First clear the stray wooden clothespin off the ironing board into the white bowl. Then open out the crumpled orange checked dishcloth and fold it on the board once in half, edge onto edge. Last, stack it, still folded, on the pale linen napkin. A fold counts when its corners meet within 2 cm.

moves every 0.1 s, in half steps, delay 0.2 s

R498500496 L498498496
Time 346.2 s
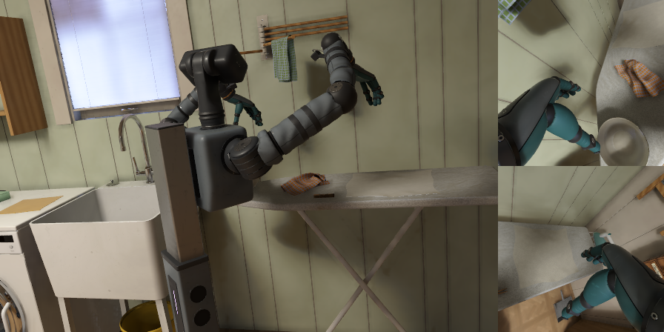C513 R585537590500600500587500550096t515488623i521606624m504606625r487607622l472604602e556523520 L494553669500600500413500451096t515512623i521394624m504394625r487393622l472396602e419544656

hold
Li501500500r500511501l500502501
Li502500500m501500500r500542494l502524507
Li502500500m502500500r502563467l506554496
Lr503550448l507561468
Ll505538455
Ll501511465
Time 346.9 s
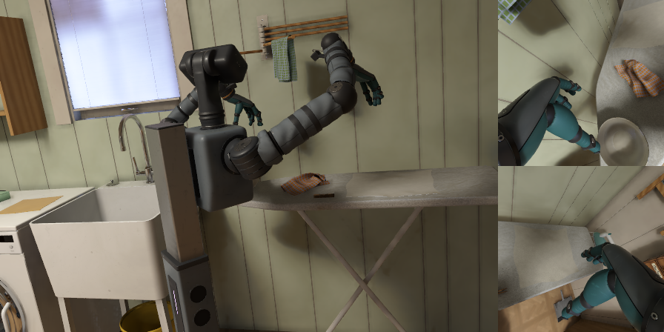C513 R585537590500600500587500550096t515488623i521606624m504606625r487607622l472604602e556523520 L494553669500600500413500451096t515512623i523395624m505394625r488438613l474424609e419544656

Ll500500486
Lr500499495l501500495
Ll501499497
Ri501500500r500489501l500498501 Lr500500498l501500499
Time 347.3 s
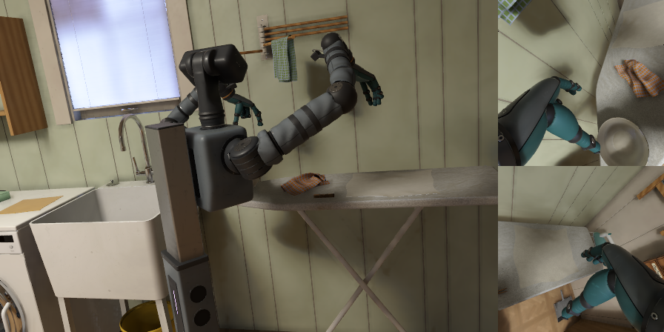C513 R585537590500600500587500550096t515488623i521606624m504606625r487607622l472604602e556523520 L494553669500600500413500451096t515512623i523394624m506394625r490460570l478462563e419544656

Ri502500500m501500500r500458494l502476507 Lr500500499l500499499
Ri502500500m502500500r502437467l506446496
Rm502500500r503450448l507439468
Rl505462455
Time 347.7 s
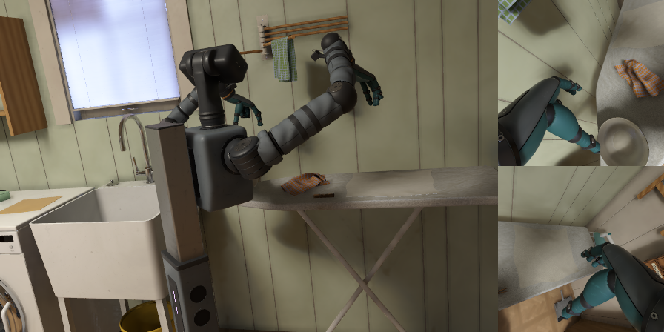C513 R585537590500600500587500550096t515488623i522605624m504606625r487589622l472597606e556523520 L494553669500600500413500451096t515512623i523394624m506394625r490460567l479462561e419544656

Rl501489465
Rl500500486
Ri500498501r500501495l500501494 Li500502501
R502504490t500506501i500491501m500494500 Lt500494501i500509501m500506500
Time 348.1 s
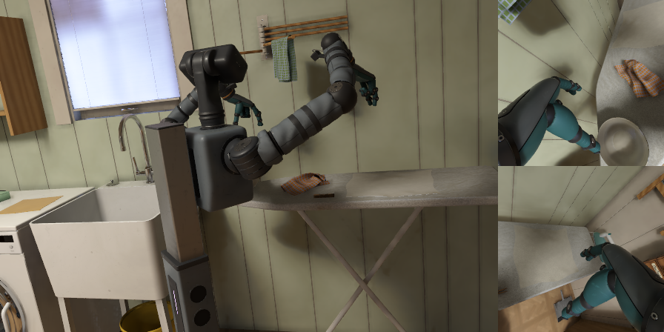C513 R585537590500600500587500550096t515488623i523606624m506606625r490539571l479538566e556523520 L494553669500600500413500451096t515512623i523394624m506394625r490460566l479461560e419544656

R505512480500498500500t500511501i500486501m500488500 Lt500489501i500514501m500512500
R509524464t500512501i501488500m500488500 L500500496t500488501i501512500m500512500
R514538445502496500500t500513500i501490500m500488500 Lt500487500i501510500m500512500
R517548431502494500500t500512500i500489500m500488500 Lt500488500i500511500m500512500
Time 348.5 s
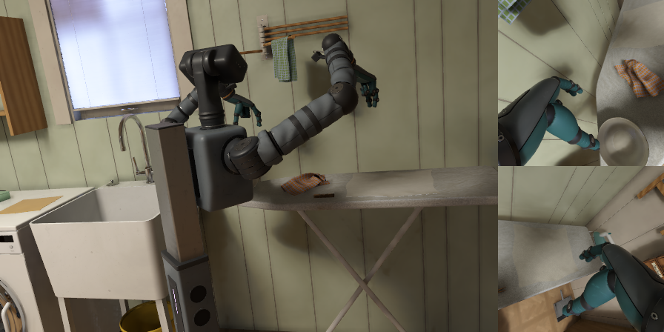C513 R586538588500600500587500550089t515494624i523596626m506600625r490540566l478539560e557524518 L494553669500600500413500451089t515506624i523404626m506400625r490460566l479461560e419544656

R519554425500492500500t500513500i500489500m500488500 Lt500487500i500511500m500512500
R519552427500492500500t500513500i500490500m500488500 Lt500487500i500511500m500512500
R519550431500494500500t500505500i500499500m500498500 Lt500489500i500511500m500512500
R514540443498496500500t501517498i499492499m500492498r500500497l501501498 Lt500490500i500506500m500510500
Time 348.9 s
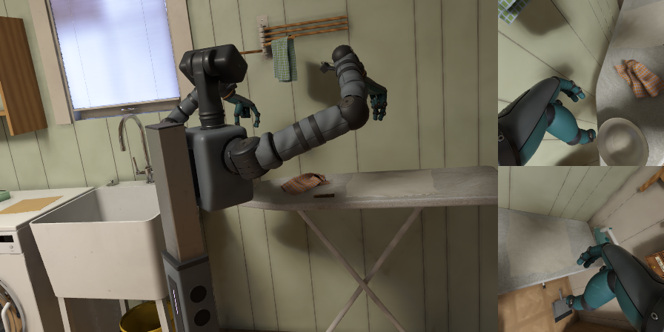C513 R590548575500600500584499554059t515509624i524582626m506584625r490540566l478539560e559533503 L495553669500600500413500451058t515491624i524418626m506416625r490460566l479461560e419544656

R509526462t500501500i500498500m500496500r500500499l500501500 Lt500498500i500505500m500505500
R505512480500498500500t500507499i500494499m500494499l500500499 Lt500497500m500503500
Rt499495501i500501500m500500501r500500501l500500501 Li500503499m500502499
R498500498i500501500r500500501 Lt501489498i499506499m500506499r500500498l500500498
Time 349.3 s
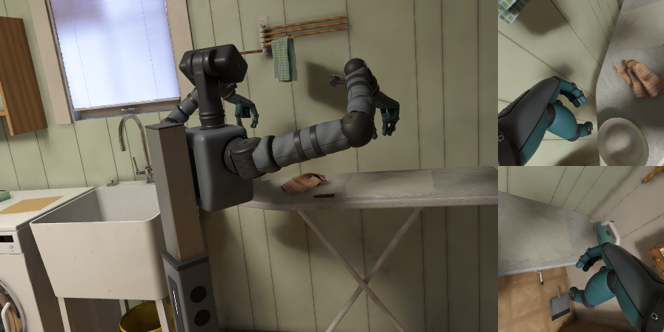C513 R593557563500600500583500556036t516523624i523574625m506575624r490540565l479539559e557540491 L495553669500600500413500451035t515479624i524428626m506428625r490460566l479461560e419544656

Lt500498500i500501500m500501500r500501500l500500499
Lt500501500i500498500m501499500r500500501
Lr500500501l500500501
Li500498500m500498500
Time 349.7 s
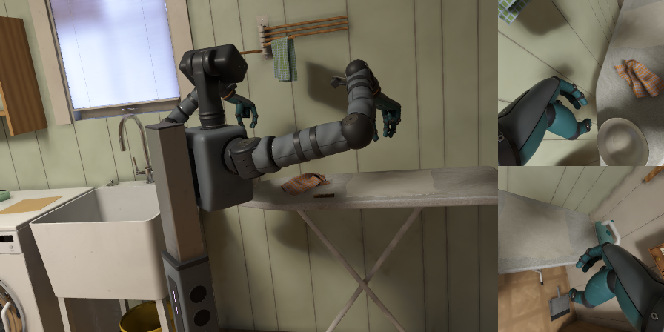C513 R594558562500600500582500557041t515519625i523575625m506575625r490540566l479539560e557540490 L495553669500600500413500451024t516473624i523433625m506433625r490460565l479461559e419544656

R498498494 L496498496
hold
L498498496
R498500498
